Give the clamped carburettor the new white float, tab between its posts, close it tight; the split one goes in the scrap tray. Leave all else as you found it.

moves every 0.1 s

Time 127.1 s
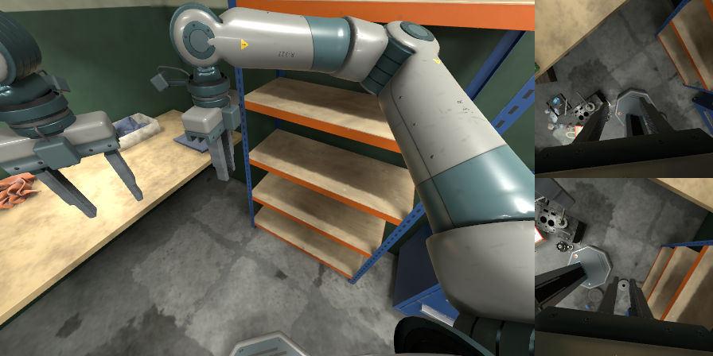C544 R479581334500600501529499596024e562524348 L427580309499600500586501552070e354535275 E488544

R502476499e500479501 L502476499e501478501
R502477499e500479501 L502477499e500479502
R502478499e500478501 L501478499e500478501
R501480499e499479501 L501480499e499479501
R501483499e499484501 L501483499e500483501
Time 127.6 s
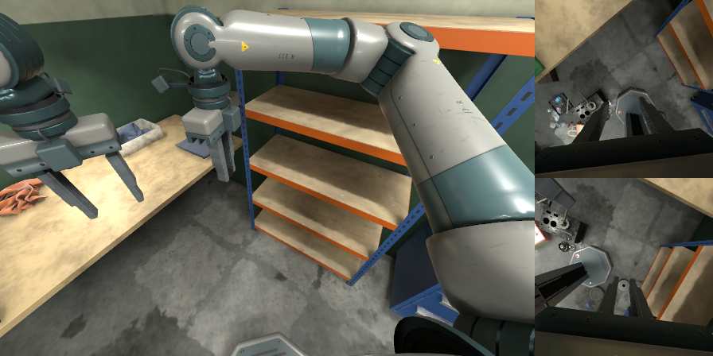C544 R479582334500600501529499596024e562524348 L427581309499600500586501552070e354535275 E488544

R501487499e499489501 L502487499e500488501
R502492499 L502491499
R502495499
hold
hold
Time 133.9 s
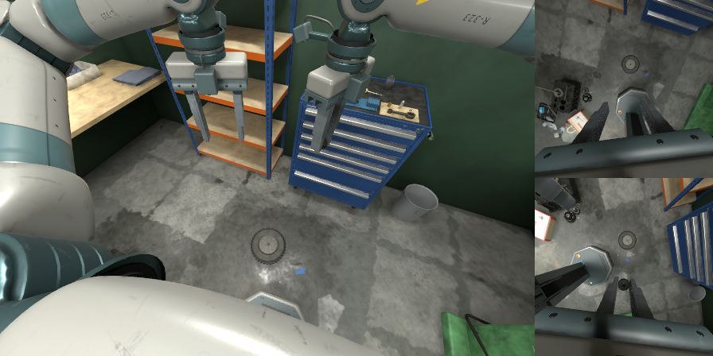C552 R534579334500600501573500568024e613522305 L477578338499600500600501502070e396532345 E518552

B476471458
B482477468
B488484478
B494491488
B500497495
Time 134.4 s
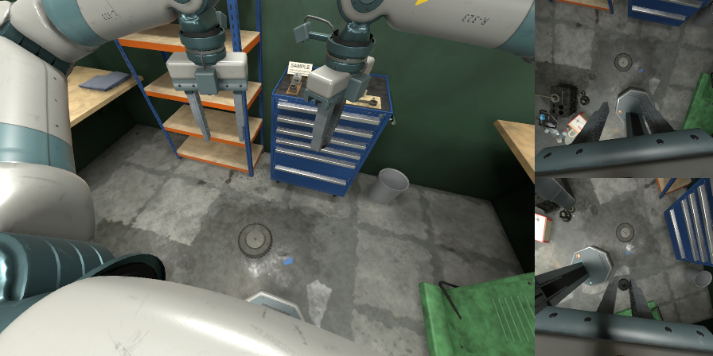C552 R534579334500600501573499568024e612522306 L477578339499600500600501502070e396533346 E518552

B505499495
B510499490
B516497484
B521495478
B525494472
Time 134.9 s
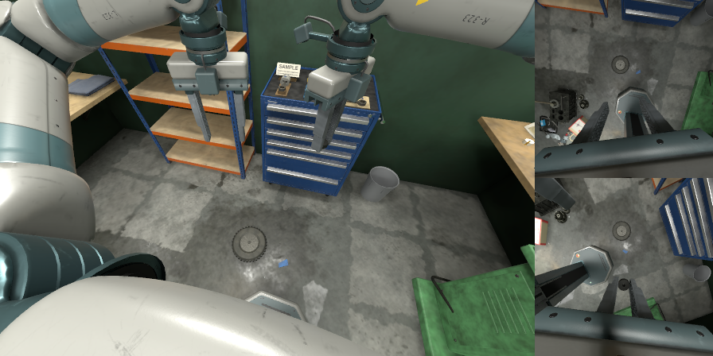C552 R535579334501600500573499568024e615522305 L478578339499600500600501502070e399532346 E518552

B529493467
B534492463
B538491458
B542490453
B545489450
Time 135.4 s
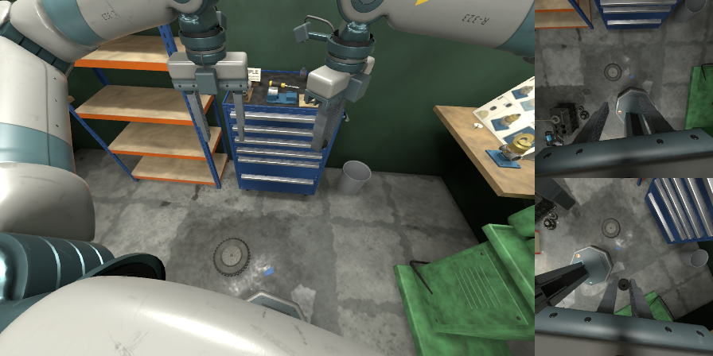C552 R535579334501600500573499568024e612522305 L478578338499600500600501502070e394532341 E518552

B547488447
B550486444
B552486441
B553486440
B554486439
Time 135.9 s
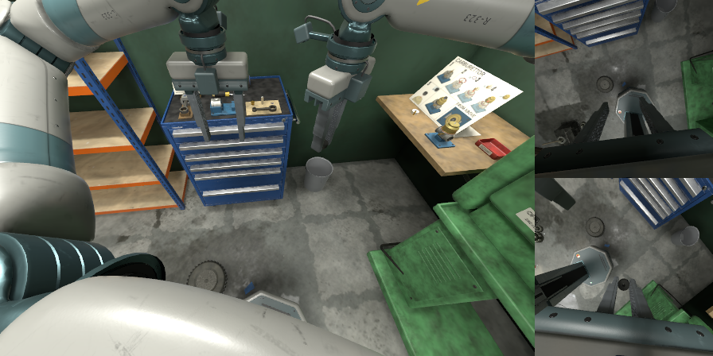C553 R535579334500600500573499568024e610522304 L478578338499600500600501502070e393532340 E518552

B555485439
B555485438
B554486439
B553486440
B551486442
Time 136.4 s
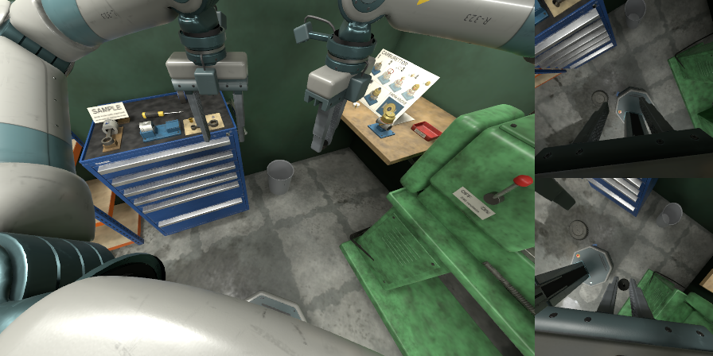C553 R535579333500600500573500568024e614522304 L478578338499600500600501502070e397532344 E518552

B549487444
B547488447
B545489450
B541490454
B537491458
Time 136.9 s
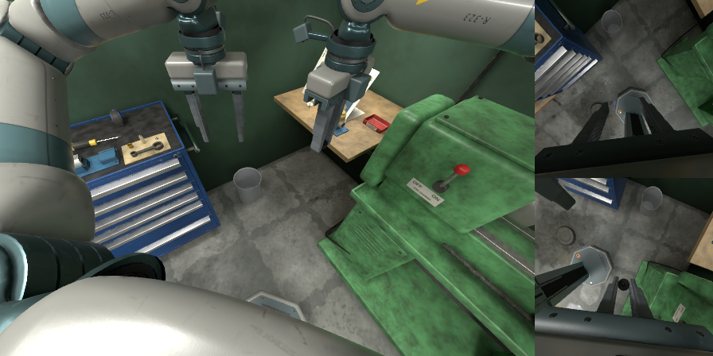C553 R534579333500600500573500568024e611522304 L478578338499600500600501502070e394532341 E518552

B533492462
B529493467
B525494473
B520495478
B514497484
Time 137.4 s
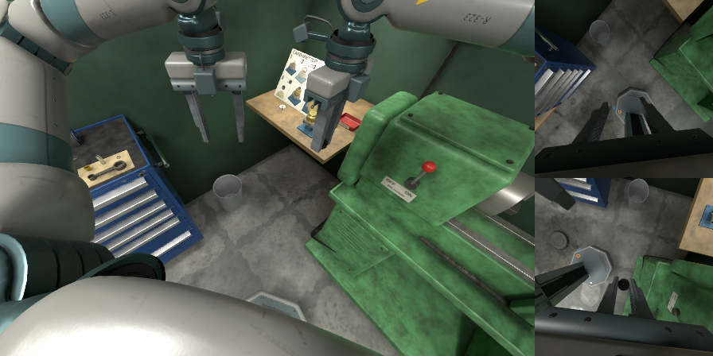C553 R534579333500600500573500569024e612522304 L477578338499600500600501502070e395532343 E518552

B509498489
hold
B503502496
B508508492
B514515485
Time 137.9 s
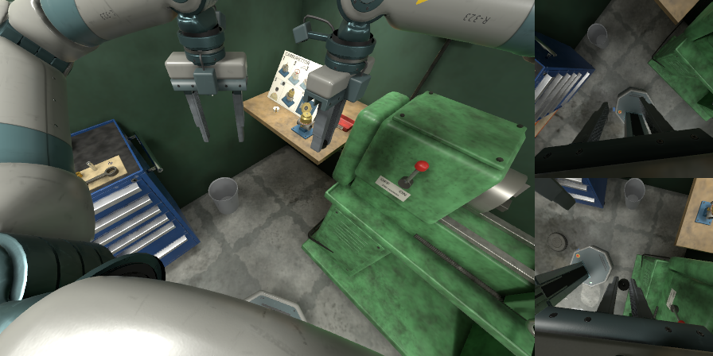C552 R534579334501600501573499569024e613522306 L477578338499600501600501502070e397532346 E518552

B521522478
B527527471
B532532465
B537537460
B541541456
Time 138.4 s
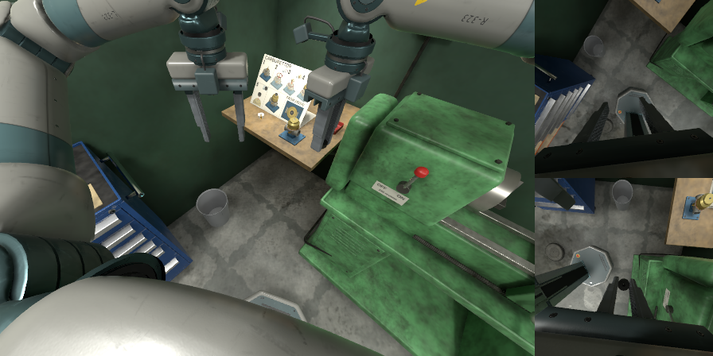C552 R535579334501600500573499568024e614522304 L478578339499600500600501502070e397533341 E518552

B544544453
B547546450
B549547448
B549547447
B548547448
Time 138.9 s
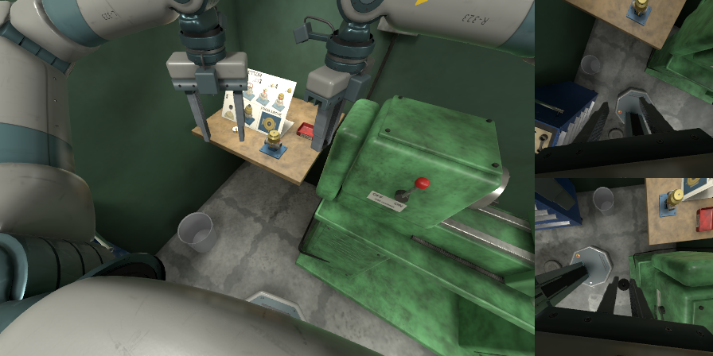C553 R535579334501600500573499568024e614522303 L478578338499600500600501502070e397532339 E518552

B547546449
B545544452
B542541455
B538537459
B533533464
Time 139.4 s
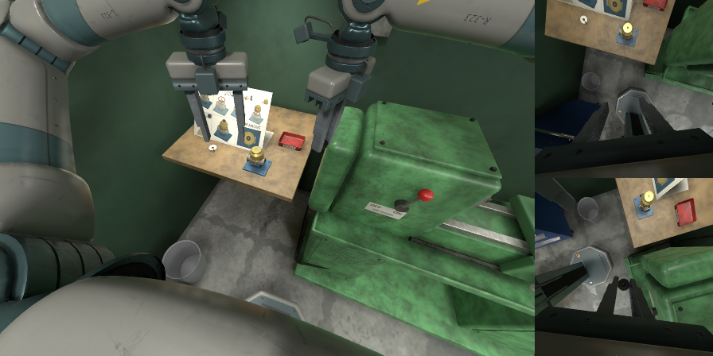C553 R535579333501600500573499568024e614522303 L478578338499600500600501502070e397532341 E518552

B527528470
B522522476
B516516483
B509510490
hold
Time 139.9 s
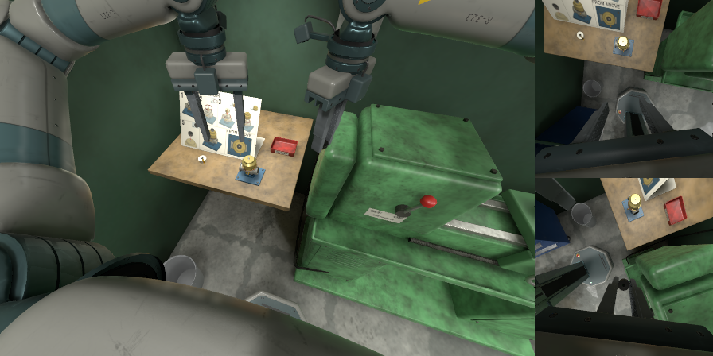C553 R535579333501600500573500569024e614522303 L478578337499600500600501502070e398532344 E518552

hold
hold
hold
hold
hold
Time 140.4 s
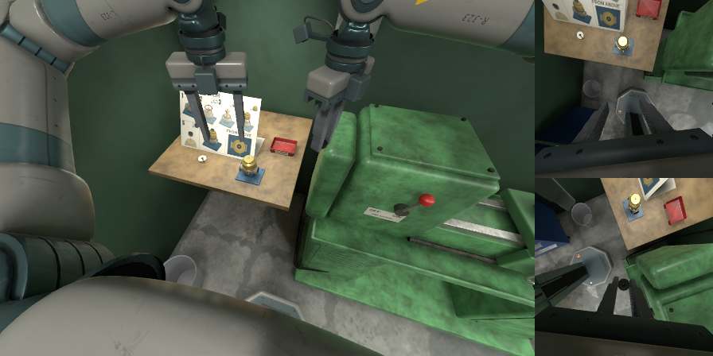C552 R534579334501600500573499568024e613522305 L478578338499600500600501502070e397532345 E518552

hold
hold
hold
hold
hold
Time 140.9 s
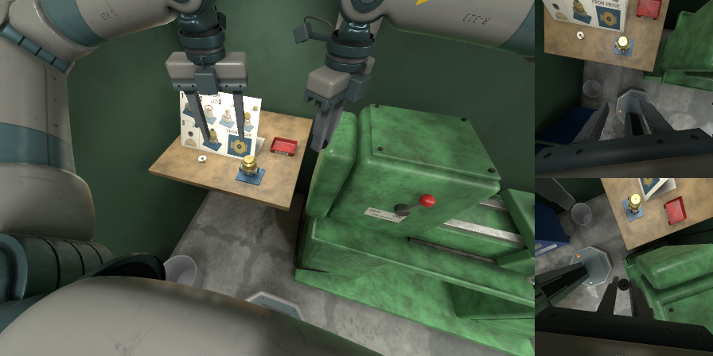C552 R534579334501600500573499568024e614522305 L478578338499600500600501502070e397532345 E518552

hold
B501501500
B508507499
B519517498
B530527497
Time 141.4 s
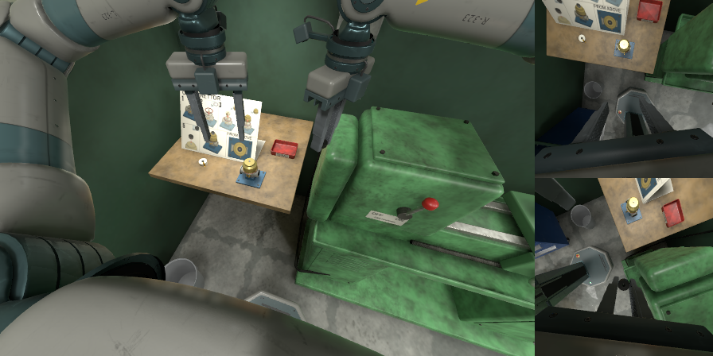C552 R534579335500600501573499568024e613522306 L478577339499600501600501502070e397533346 E518552

B538534496
B542537495
B541536495
B536532496
B527525497
